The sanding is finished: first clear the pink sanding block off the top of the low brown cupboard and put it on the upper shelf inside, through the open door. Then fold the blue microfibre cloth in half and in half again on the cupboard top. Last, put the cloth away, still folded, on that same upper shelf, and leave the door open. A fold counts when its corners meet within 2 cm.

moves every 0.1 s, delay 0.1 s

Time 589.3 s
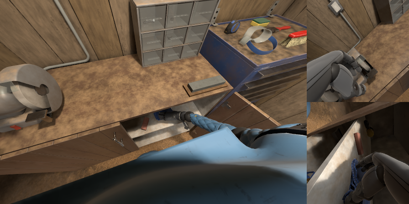C558 R525692341481581555402488485080t516499625i528596625m506596625r483593621e592604275 L395535273501600493516493401034t516478623i526428625m506428624r485427621e360527198

R507488481497504502500m500499500
R507489482497504502500t501494499i500504500m500505500r499508500
R505492487498503502500
R502496494i500504500m500505500r499508500
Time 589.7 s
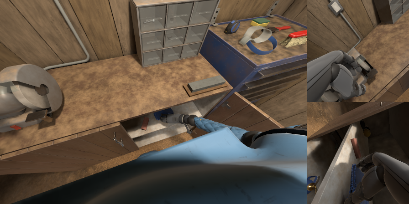C558 R527688333482583553402484491090t517493624i528600625m506600625r483598621e600601271 L395535273501600493516493401034t516478623i526428625m506428624r485427621e360527198

hold
hold
R501497497499502501500
R503496494498504501500
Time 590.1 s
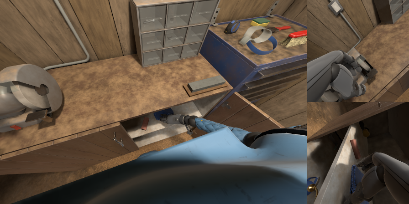C558 R528688333482583553402483493092t517492623i528600625m506601625r483601621e600601270 L395535273501600493516493401034t516478623i526428625m506428624r485427621e360527198

R504494490495508502500
R506491486493511503500
R507489483492513504500
R507488482491515505500
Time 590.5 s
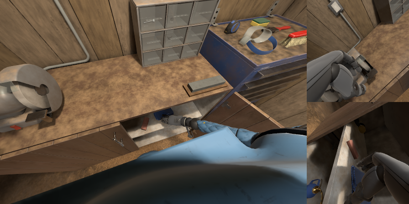C558 R530685327487587547403480510092t517492623i528600625m506601625r483601621e606597268 L395535273501600493516493401034t516478623i526428625m506428624r485427621e360527198

R507489482491515505500
R507489483492515506500
R506489484493515507500
R505490484493515507500
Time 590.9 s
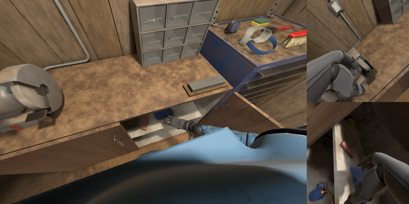C558 R533680319488592538410474536092t517492623i528600625m506601625r483601621e612594261 L395535273501600493516493401034t516478623i526428625m506428624r485427621e360527199

R505491485493514508500
R504491485494514509500
R504492486495515509500
R503492486496514509500
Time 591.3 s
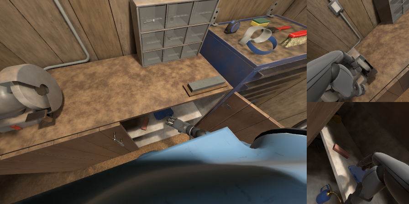C558 R535677313484594531425468558092t517492623i528600625m506601625r483601621e611595247 L395535273501600493516493401034t516478623i526428625m506428624r485427621e360527199

R503492487496513509500
R503494489496512508500
R503496492497509506500
R502497495499505504500
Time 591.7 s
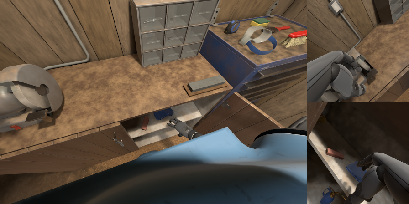C558 R536674308478593529441464572092t517492623i528600625m506601625r483601621e607596232 L395535273501600493516493401034t516478623i526428625m506428624r485427621e360527199

R501498498500502501500
R501499499500501500500
hold
hold
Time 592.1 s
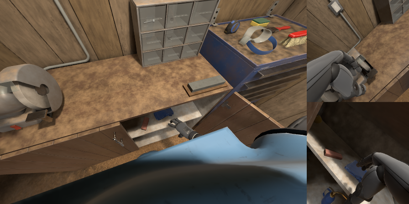C558 R536674307477593529443463573092t517492623i528600625m506601625r483601621e605596230 L395535273501600493516493401034t516478623i526428625m506428624r485427621e360527199

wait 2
R499499500
hold
R500499499
R500499499
hold
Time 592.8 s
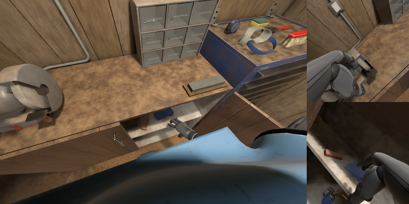C558 R535674307477593529443463573092t517492623i528600625m506601625r483601621e605596230 L395535273501600493516493401034t516478623i526428625m506428624r485427621e360527199

hold
R499501503502499499500t500506500i500497499m500495500r500495500
R497504508505497498500t500512500i499491499m500489500r501490500
R494509515509496496500t499512500i499491499m500489500r501489500
R492513520512494493500t499511500i499491500m500489500r501489500
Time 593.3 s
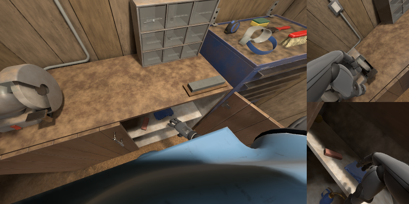C558 R534675310479592534440461569077t517500624i528593625m506594625r483594621e599600229 L395535273501600493516493401034t516478623i526428625m506428624r485427621e360527199

R490515523514493492500t500512500i499489500m500488500r501489500
R490516524514492493500t500506500i499488500m500489500r501489500e447522498
R489516522514490494500t500504500i500496500m500495500r500495500e452519508
R489515521513489495500t500503500i500496500m500497500r500496500e464515519
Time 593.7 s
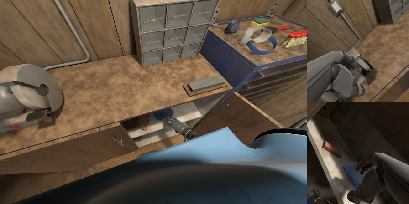C558 R530682321483585550428455552053t517511624i527581625m506581625r484581621e578609230 L395535273501600493516493401034t516478623i526428625m506428624r485427621e360527199

R489513521512488496500
R489513520511486497500t500499500i500499500r500499500
R490512520510487498500t500504499i500497499m500498499
R490511520508489498500t500501500i500499500m500499500
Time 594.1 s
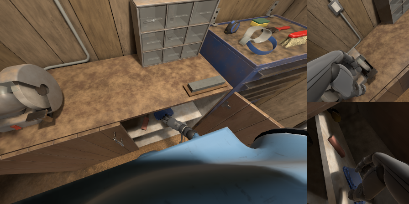C558 R525689331477575561417451528050t517513624i526579625m506579625r485579621e570614244 L395535273501600493516493401034t516478623i526428625m506428624r485427621e360527199

R492507517505492498500t500505500i500497500m500499500
R496504514t500499500i500501500m500501500
R497503511500499499500t500499500
R496502511500500499500t500499500i500501500m500500499r500499500
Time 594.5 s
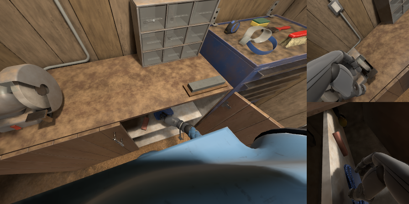C558 R521692338472572564414452517046t517516624i526577625m506578625r485579621e567615255 L395535273501600493516493401034t516478623i526428625m506428624r485427621e360527198

R496502510500501496500m500499500
R497503509499502493500
R497503507499502489500
R498503504499503487500
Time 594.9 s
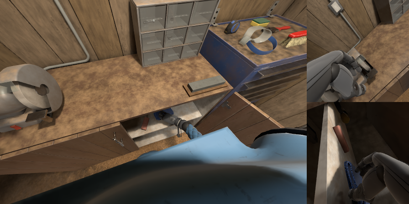C558 R520694343479574564411459518045t517516623i526578625m506578624r485578621e566615257 L395535273501600493516493401034t516478623i526428625m506428624r485427621e360527199

R499502502499502490500
R500501502499501493500
R500501501
Rt501498500
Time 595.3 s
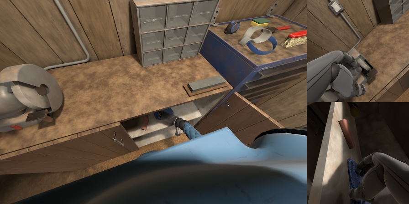C558 R519695344492577563406473521045t516517623i526578625m506578624r485578621e568615256 L395535273501600493516493401034t516478623i526428625m506428624r485427621e360527199

hold
hold
R500500500500499497500t501497500
R500500501501498494500t501495500i500502500m500502500r500502500
R501499502502496495500
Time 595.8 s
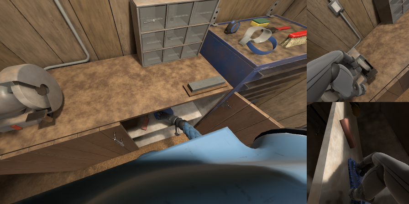C558 R519695344494577563405476520046t517516623i526578625m506578624r485578621e569614257 L395535273501600493516493401034t516478623i526428625m506428624r485427621e360527199

R503499502502494497500t501495500i500504500m500503500r500503500
R503499502501492498500t500497500i500504500m500503500
R503499502501492498500i500505500m500503500r500503500
R503500501501494499500t499498500i500505500m500504500r500503500
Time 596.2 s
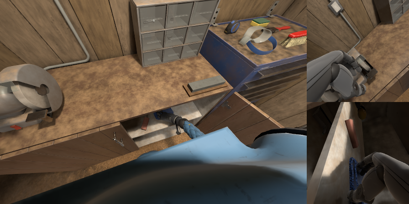C558 R520695345492576564402481510054t518511623i527582624m506581624r484581621e572614260 L395535273501600493516493401034t516478623i526428625m506428624r485427621e360527199

R503500501501494499500i500505500
R503499501501494498500t499497500i501506500m500504500r500504500
R502499501501495498500t500498500m500502500r500503500
R502500501501496499500t500495500i501507500m500504500r500505500
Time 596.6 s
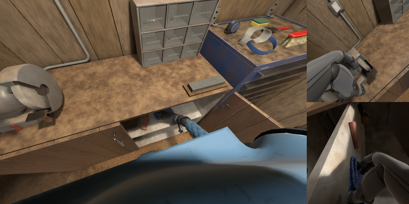C558 R521695346488575565401483501061t517509623i527587625m506585624r484585621e573613263 L395535273501600493516493401034t516478623i526428625m506428624r485427621e360527199

R503500501501496499500t500498500i500504500m500502500r500502500
R503499501501496498500t500495500i501507500m500505500r500505500
R502499501500497498500t500496500
R502499501500498499500
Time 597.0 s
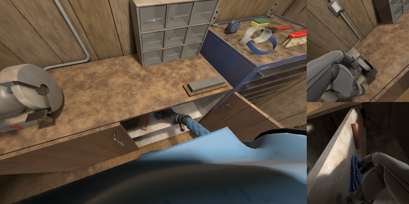C558 R522695346485575565401485495070t517505623i528593625m506589624r484590621e575613265 L395535273501600493516493401034t516478623i526428625m506428624r485427621e360527199

hold
Ri500501500
hold
Rt500497500i500502500m500503500r500503500
R501500500
R502501500500499499500t500497500m500503500
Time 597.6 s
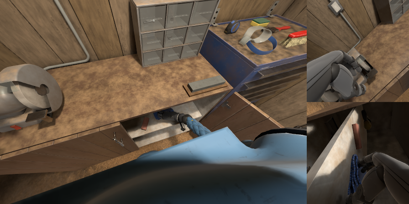C558 R522695347485575565401485494077t517501623i528595625m506593624r483593621e575612265 L395535273501600493516493401034t516478623i526428625m506428624r485427621e360527199

R502500500501498499500t500497500i500503499m500503500r500503500
R503500500501497499500
R503500501t500496500i501505499m500505500r500504500
R503500501500498498500t500498500i500503500m500502500r500502499
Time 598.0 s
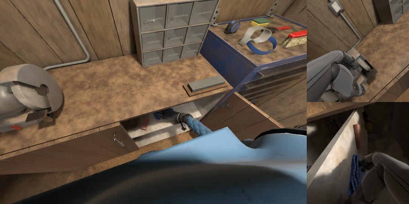C558 R523695347483574565401486491084t517497623i528599624m506596624r483597622e575612266 L395535273501600493516493401034t516478623i526428625m506428624r485427621e360527198

R503500500t500495500i501506500m500505500r500505499
R503500500501499499500
R502500500500499499500r500503500
hold
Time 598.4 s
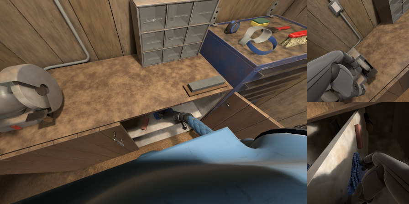C558 R524695347483575565401488489094t517492623i529604624m506601625r483601621e576612267 L395535273501600493516493401034t516478623i526428625m506428624r485427621e360527199

hold
Ri500499500
Rt500498499i500501499m500502500r500502500
R501500498501502499500
R502499497500505499500i500501500m500502500e498503490
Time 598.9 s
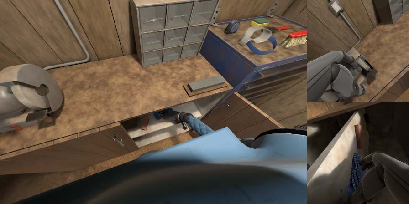C558 R524695347484575565401488489095t517492623i529604624m506602625r482602621e576612266 L395535273501600493516493401034t516478623i526428625m506428624r485427621e360527198

R503498494499509499500t500496499i500503499m500505500r500504500
R504497491498512501500i500501499m500504500
R505492487496511505500i500499500
R507487483494508509500i500497501
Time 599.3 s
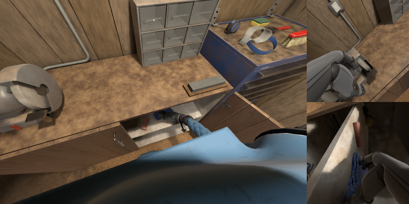C558 R526694344492576564401486504096t517487622i529606622m506607625r482607621e578612258 L395535273501600493516493401034t516478623i526428625m506428624r485427621e360527199

R509485479493506511500
R510484476491505512500i500500501
R511484473490507511500i500502500
R512485471489509508500
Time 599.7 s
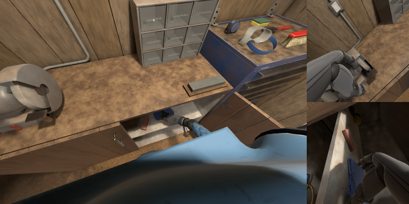C558 R529687334485582555405472516096t517487622i529605624m506607625r482607621e588609249 L395535273501600493516493401034t516478623i526428625m506428624r485427621e360527199

R511486470489511506500
R510486471490512506500
R507487473490512507500
R505487476490512509500
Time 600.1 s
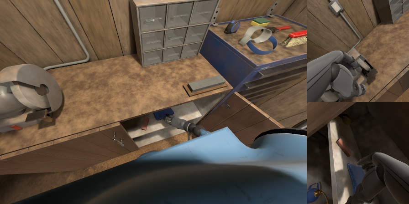C558 R534682321485589543413467538096t517487622i529606623m506607625r482607621e600602241 L395535273501600493516493401034t516478623i526428625m506428624r485427621e360527199

R503487479490511510500e513489486
R501487480491511510500e508491486
R499488483492510510500e504493484
R499490485493509509500e499495482
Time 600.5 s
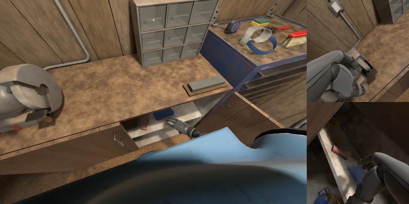C558 R534677311478592533427462557096t517487622i529606623m506607625r482607621e605598234 L395535273501600493516493401034t516478623i526428625m506428624r485427621e360527199

R499492489495507507500
R500495493497504504500
R500498496499502502500
hold
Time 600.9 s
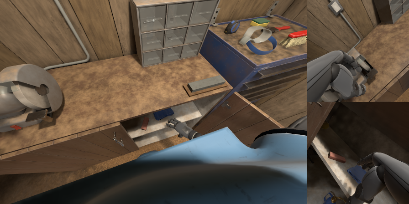C558 R534674307473592529436460566096t517487622i529606623m506607625r482607621e603597229 L395535273501600493516493401034t516478623i526428625m506428624r485427621e360527199

R500499499
hold
hold
hold
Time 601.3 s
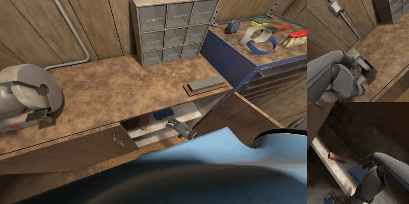C558 R534674307472592529437460566096t517487622i529606623m506607625r482607621e603597229 L395535273501600493516493401034t516478623i526428625m506428624r485427621e360527199

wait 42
R500501503501498499500t500509502i500497501m500497500r500497500
R500503507502496497500t500511502i499492501m500492500r501491500
R499506513505493494500i499489501m500488500r501488500
R498508518508491491500t500506500i499488500m500488500r501488500
